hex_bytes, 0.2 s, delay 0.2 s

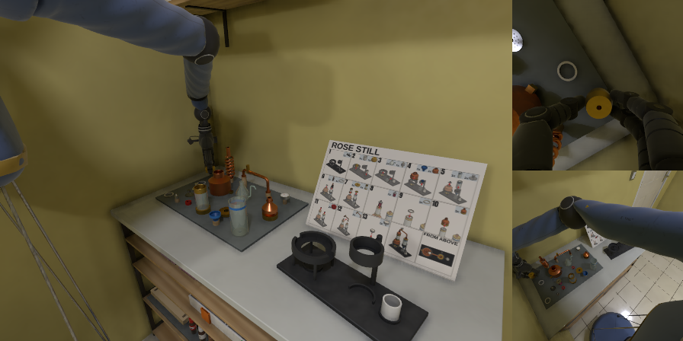R -250 472 1204, -1 100 3, -19 -3 98, 39, tips 0 -31 176, 15 29 178, -15 30 178. Base. Camera 535, -2 38 92, 100 5 0

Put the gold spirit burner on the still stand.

8357C26B1800800800D7C800800800800800800800800800800800800
